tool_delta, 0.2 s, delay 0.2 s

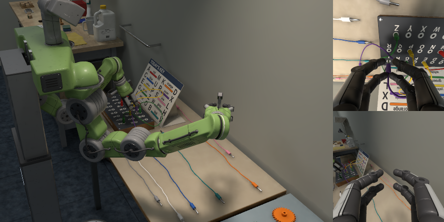R 208 688 1236, 18 28 94, 98 0 -19, 21, tips 18 -18 147, 18 19 146, -18 18 147, -18 -19 146. L -165 898 1654, 33 93 17, -46 0 89, 13, tips 18 15 147, 18 -14 147, -18 -8 147, -18 9 147. Base. Camera 1051, 0 49 87, 100 -1 0

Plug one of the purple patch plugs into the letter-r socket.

R500500500500500500501t500500500i500500500m500501500r500499500 L515500525500500501500t500500500i500500500m500511495r500489495 B500500500
